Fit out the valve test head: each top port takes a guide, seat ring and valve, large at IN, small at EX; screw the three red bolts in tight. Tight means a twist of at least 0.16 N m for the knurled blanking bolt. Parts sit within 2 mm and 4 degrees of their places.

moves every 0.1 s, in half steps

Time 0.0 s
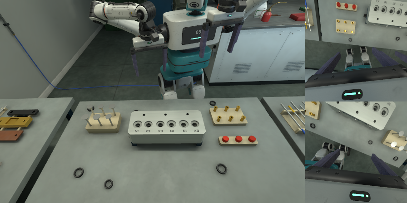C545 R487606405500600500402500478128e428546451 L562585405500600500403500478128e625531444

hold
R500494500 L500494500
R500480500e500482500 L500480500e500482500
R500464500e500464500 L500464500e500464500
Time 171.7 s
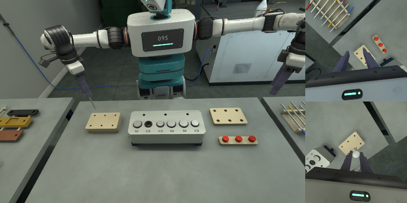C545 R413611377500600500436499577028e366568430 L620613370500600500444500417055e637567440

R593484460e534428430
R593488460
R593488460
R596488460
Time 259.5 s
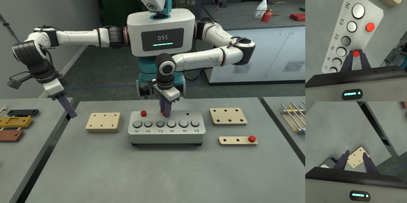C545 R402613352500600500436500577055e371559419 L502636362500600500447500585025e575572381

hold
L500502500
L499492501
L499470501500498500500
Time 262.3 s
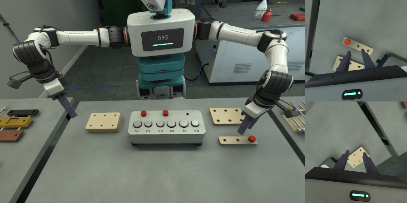C545 R402613352500600500436500577055e371559419 L590646340500600500415500447042e622577408

L565528485500466500500
L549532489499470499500
L530528492499478499500
L512516495499490499500
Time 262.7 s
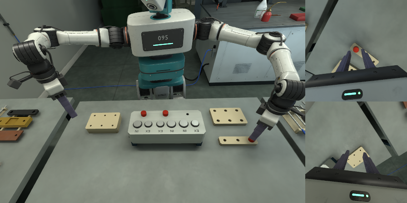C545 R402613352500600500436500577055e371559419 L601652338500600501429500429042e623580410

L501504499
hold
L500500500500500500500
L500500500
L500506500
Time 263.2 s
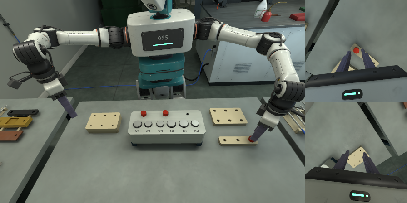C545 R402613352500600500436500577055e371559419 L602653338500600500430500428042e623580410

L499522501e499504499
L500538500e497506497
L499540499
L500532500
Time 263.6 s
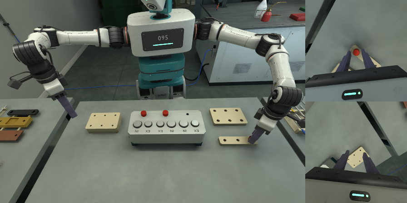C545 R402613352500600500436500577055e371560419 L602660338500600500430500428042e622581409

L500516500
hold
hold
L500500500500500500460
L500500500500500500460
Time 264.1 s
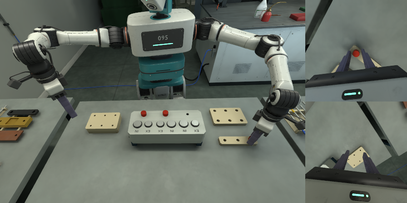C545 R402613352500600500436500577055e371559419 L602662338500600500430500428042e622582409

L500500500500500500460
hold
L500500500500500500474
hold
L500498500
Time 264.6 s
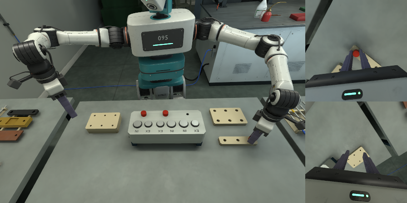C545 R402613352500600500436500577055e371559419 L602662338500600500430500428025e622582409

L499482501500498500500
L496460501500496500500
L475448509500484500500
L448450517500470500500
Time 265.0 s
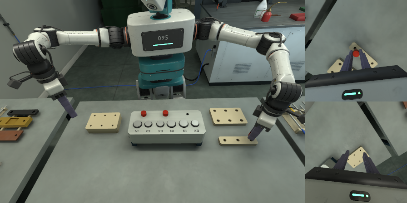C545 R402613352500600500436500577055e371559419 L599655338500600500434500425025e623580410

L429456523500464500500
L423460525501464501500
L423462525501464501500
L422462524501464501500
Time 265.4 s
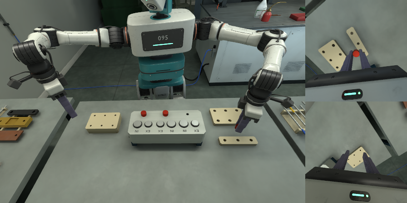C545 R402613352500600500436500577055e371559419 L581644344500600500460500408025e622577408

L422462524501464501500
L422464527501464501500
L422464527500462500500
L423462525500462500500e476478476
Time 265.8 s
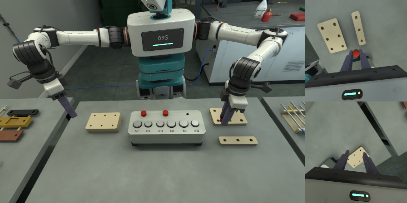C545 R402613352500600500436500577055e371559419 L566637349500600500484500401025e618574404

L421464525501464501500e472476474
L421468525501464501500
L419474527500462500500
L418478525500462500500
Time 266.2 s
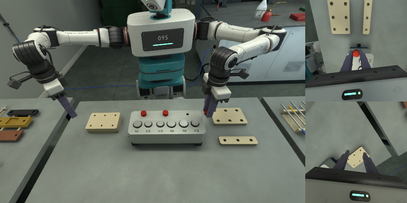C545 R402613352500600500436500577055e371559419 L546629355501600500516500401025e610569397

L416490529501464501500
L418500528501464501500
L434512522500468500500
L454522514499476501500
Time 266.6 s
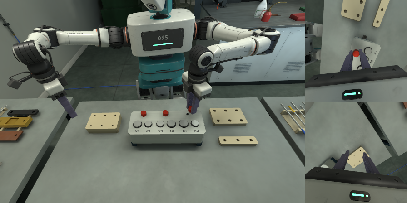C545 R402613352500600500436500577055e371559419 L530630361501600500539500408025e600568390

L477520507500486503500
hold
L500502500500498500500
hold
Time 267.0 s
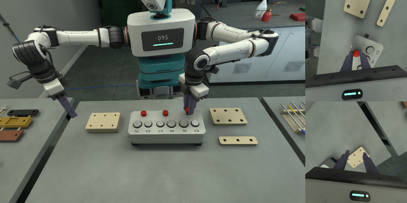C545 R402613352500600500436500577055e371559419 L529632361500600500544500410025e598569390

hold
L500504500
L500510500
L500514500
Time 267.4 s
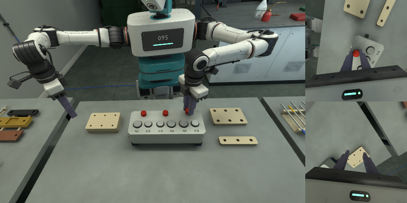C545 R402613352500600500436500577055e371559419 L529634361500600500544500410025e598569389

L500512500
hold
L500502500
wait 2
L500502500500544500500
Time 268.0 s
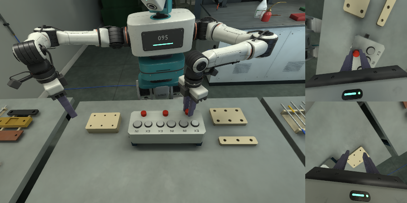C545 R402613352500600500436500577055e371559419 L529635361500600500544500410025e598570389

L500502500500588500500e500500500
L500502500500602500500
L500502500500602500500
L500502500500602500500
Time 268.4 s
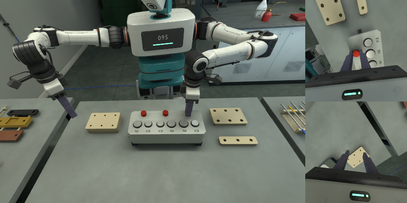C545 R402613352500600500436500577055e371559419 L529635361500600500475500403025e598571389

L500502500500604500500
L501502501500604500500
L501502501500602500500
L501502501500602500500
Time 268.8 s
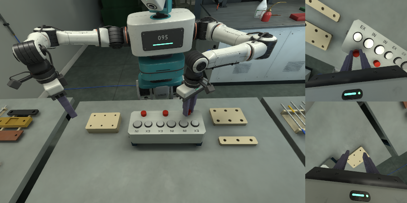C545 R402613352500600500436500577055e371559419 L529635361500600500414500449025e598572389

L501502501500604500500
L501502501500604500500
L501502501500604500500e501498501
L501502501500602500500
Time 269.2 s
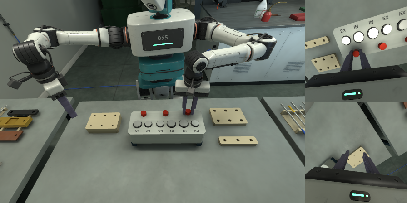C545 R402613352500600500436500577055e371560419 L528635361500600500403500525025e598572389

L501502501500602500500
L503502503500604500500
L503502503500596500500
L504502502500560500500
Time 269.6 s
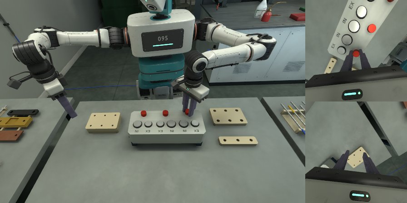C545 R402613351500600500436500577055e371560419 L528635361500600500447500585025e598573389

hold
hold
hold
L500500500500500500500
hold
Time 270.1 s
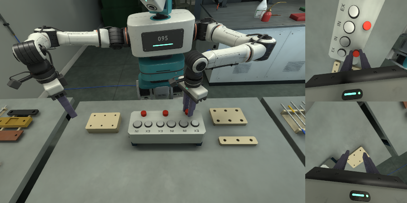C545 R402613352500600500436500577055e371560419 L528635361500600500456500590025e598574389

hold
hold
L501500501500500500510
hold
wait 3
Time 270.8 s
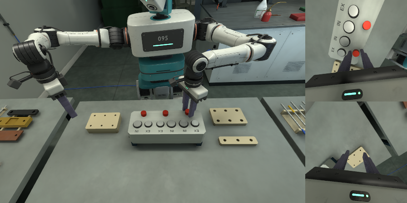C545 R402613352500600500436500577055e371560419 L528635361500600500456500590035e598574389

hold
L499500499500482500500
L501500499500438500500
L503502500500404500500
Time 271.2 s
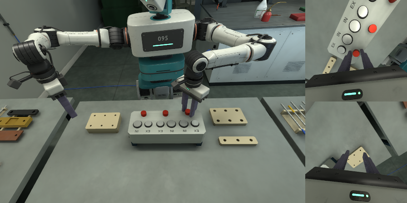C545 R402613352500600500436500577055e371560419 L529635361500600500430500572035e598573389

L503502500500392500500
L500500500500390500500
L500500500501390501500
L500500500501390501500e501490501
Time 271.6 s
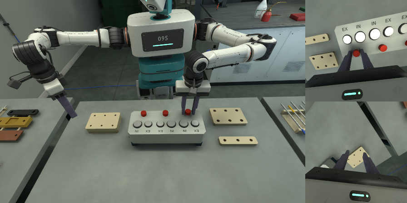C545 R402613352500600500436500577055e371560419 L529635361500600500400500497035e598573389

L500500500500390500500
L499498501500390500500
L499500501500390500500
L500500500500390500500
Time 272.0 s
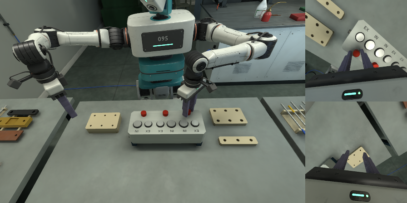C545 R402613352500600500436500577055e372560419 L529635361500600500435500424035e598572389

L500500500500390500500
L500500500500390500500
L500500500500390500500
L500500500500392500500
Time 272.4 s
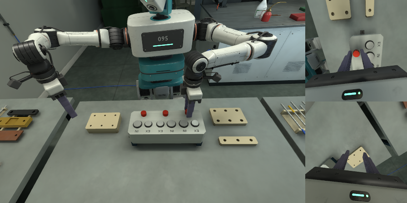C545 R402613352500600500436500577055e372560419 L529635361501600500513500401035e598571389

L500500500499392501500
L500500500499390501500e501492501
L501500499500390500500
L500500500500390500500
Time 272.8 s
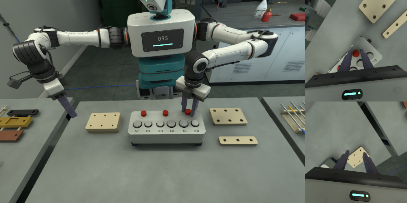C545 R402613352500600500436500577055e371560419 L529635361500600500582500442035e598570390

L500500500500390500500
L500500500500390500500e501490501
L500500500500390500500
L500500500500390500500
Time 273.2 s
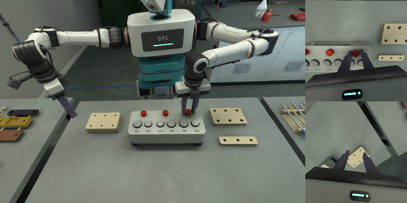C545 R402613352500600500436500577055e371560419 L529635361500600500598500522035e598568390

L500500500500390500500
L500500500500390500500
L500500500500390500500
L500500500500390500500e499486501
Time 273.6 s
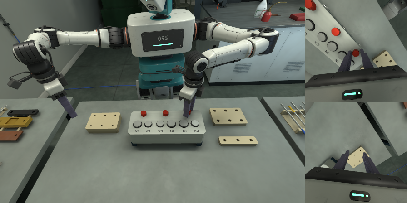C545 R402613352500600500436500577055e371560419 L529635361500600500549500587035e598568390

L500500500500392500500
L500500500500408500500
L500500500500450500500
hold
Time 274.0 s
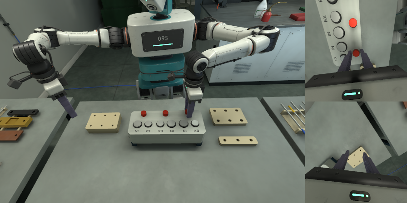C545 R402613352500600500436500577055e371560419 L529635361500600500498500600035e598565390

hold
L499500501500500500465
hold
L500500500
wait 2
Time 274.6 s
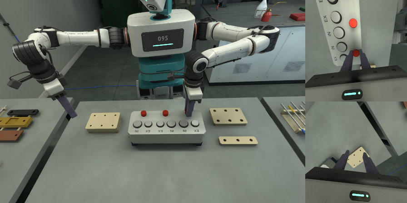C545 R402613352500600500436500577055e371560419 L529635361500600500498500600025e598565390

hold
L500500500500504500500
L500500500501538499500
L500500500501580499500
L501500501500604500500
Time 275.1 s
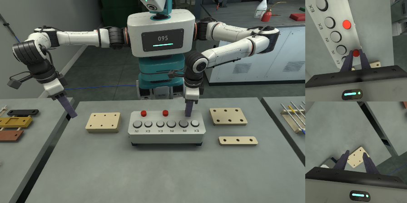C545 R402613352500600500436500577055e371560419 L529635361500600500528500596025e598566390

L501500501500610500500
L501500501501610499500
L501500501500610500500
L501500501500610500500
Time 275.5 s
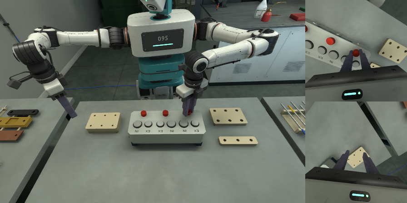C545 R402613352500600500436500577055e371560419 L529635361500600500590501544025e598568390

L501500501501610499500e500498500
L501500501500610500500
L501500501500610500500
L501500501501610499500
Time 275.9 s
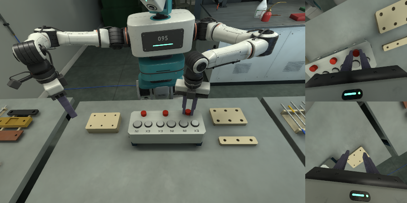C545 R402613351500600500436500577055e371560419 L528635361500600500593500463025e598569390

L501500501500610500500
L504500502500610500500
L504500502499610499500
L503500500499610499500
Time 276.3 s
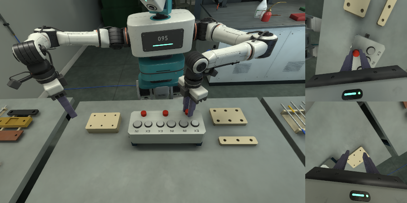C545 R402613351500600500436500577055e371560419 L528635361500600500535500406025e598571389

L503500500500610500500
L503500500500610500500
L503500500499610499500
L503500500499610499500e500498500
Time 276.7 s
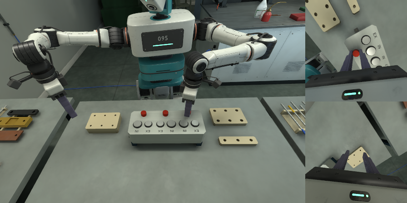C545 R402613352500600500436500577055e371560419 L528636361500600500454500411025e598573389

L503500500500608500500
L503500500500608500500
L503500500500610500500
L503500500500610500500
